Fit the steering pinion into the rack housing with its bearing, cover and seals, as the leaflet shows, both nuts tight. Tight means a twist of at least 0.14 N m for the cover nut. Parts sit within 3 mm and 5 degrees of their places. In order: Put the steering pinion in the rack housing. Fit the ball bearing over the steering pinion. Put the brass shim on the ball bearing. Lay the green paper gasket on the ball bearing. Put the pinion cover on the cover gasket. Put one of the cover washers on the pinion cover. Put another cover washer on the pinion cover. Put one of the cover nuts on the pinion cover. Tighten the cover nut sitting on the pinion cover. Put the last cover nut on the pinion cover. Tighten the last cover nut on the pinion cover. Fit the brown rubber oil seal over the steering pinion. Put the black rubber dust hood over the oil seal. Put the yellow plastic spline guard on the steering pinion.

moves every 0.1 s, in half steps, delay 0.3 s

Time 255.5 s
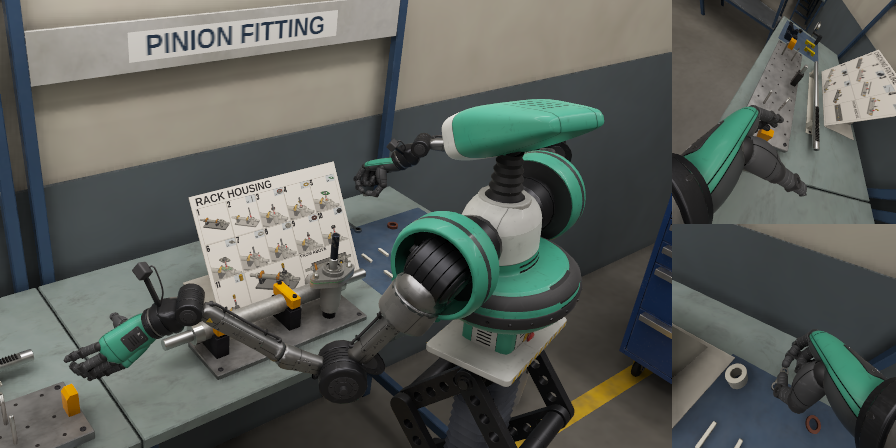C529 R545742727470591471430499571002t517534607i518557608m507545563r490543556l478542551e657682693 L409731538433548557549470582096t515512623i521394624m504394625r487393622l472396602e528743538

R509470383499482497500
R497476380498486499500
R488482381498488499500
R478488380498490499500
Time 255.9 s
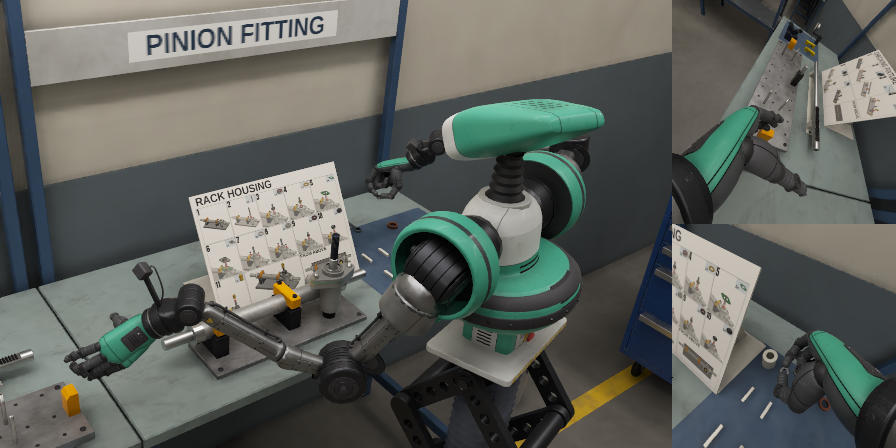C529 R553732703475591467419499558002t517534607i518557608m507545563r490543556l478542551e668681689 L409731538433548557549470582096t515512623i521394624m504394625r487393622l472396602e528743538

R470494381498490499500e455492521
R466498381500490500500e443488525
R464498385500490500500
R462500384498492499500
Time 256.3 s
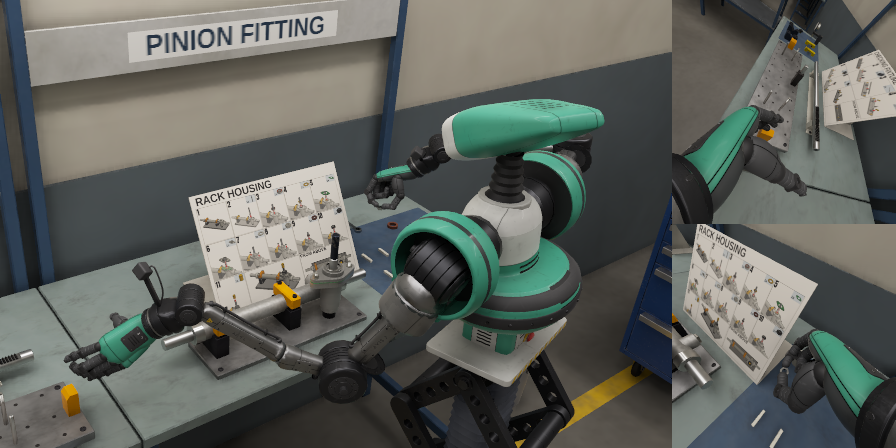C529 R551728679479591465414500551002t517534607i518557608m507545563r490543556l478542551e667681689 L409731538433548557549470582096t515512623i521394624m504394625r487393622l472396602e528743538

R462500386498492499500
R462504386500492500500
R464508391500494500500e387496508
R465514403500496500500
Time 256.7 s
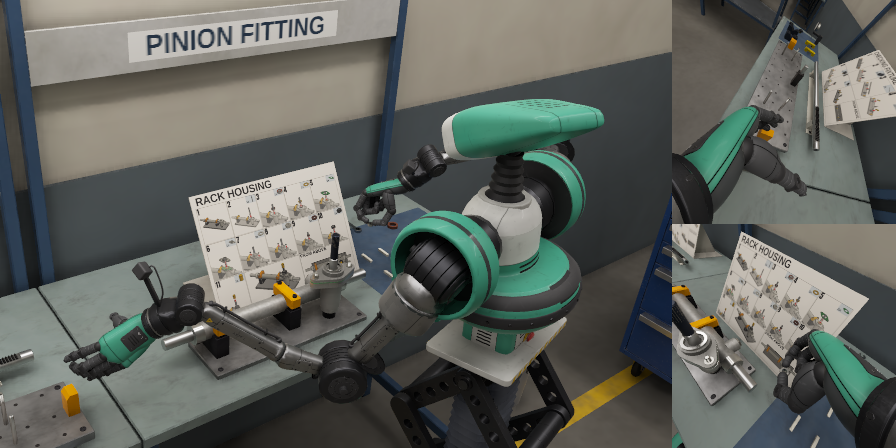C529 R543728656481591464411500546002t517534607i518557608m507545563r490543556l478542551e654679694 L409731538433548557549470582096t515512623i521394624m504394625r487393622l472396602e528743538

R469518422
R481514454
R493506481
hold
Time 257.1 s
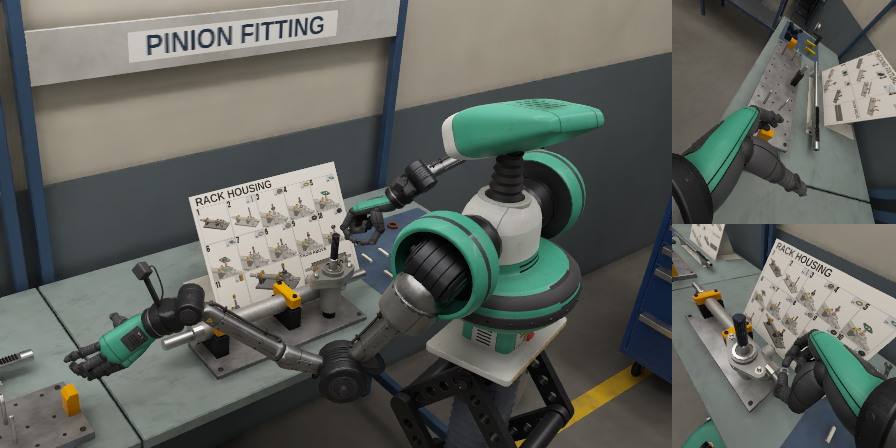C529 R536729634483591463409500542002t517534607i518557608m507545563r490543556l478542551e631678697 L409731538433548557548470582096t515512623i521394624m504394625r487393622l472396602e528742538

hold
hold
hold
hold
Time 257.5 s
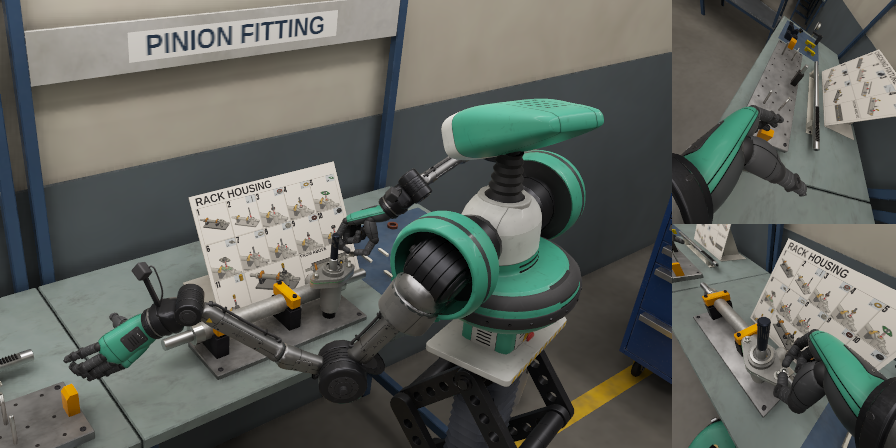C529 R533731628483591463409500542002t517534607i518557608m507545563r490543556l478542551e624680696 L409732538433548557549470582096t515512623i521394624m504394625r487393622l472396602e528743538

hold
hold
R495504496
R492510490
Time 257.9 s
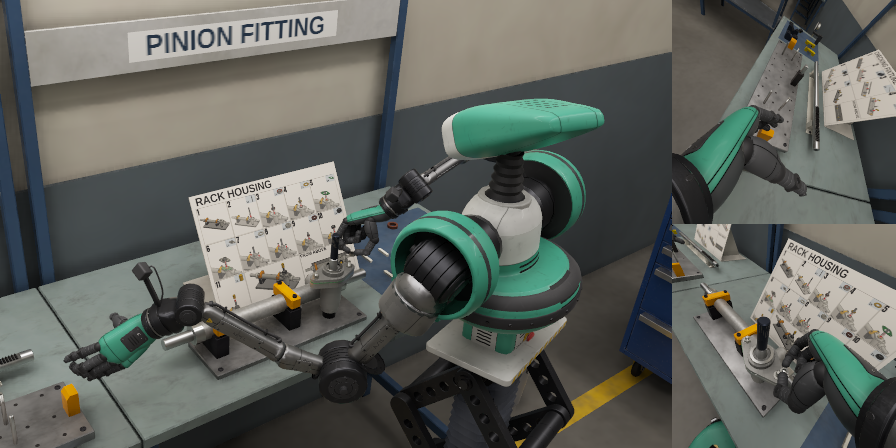C529 R533731628483591463409500542002t517534607i518557608m507545563r490543556l478542551e624680696 L409732538433548557549470582096t515512623i521394624m504394625r487393622l472396602e528743538

R492512490
R495510496
R500510500
R502512501
R500514500
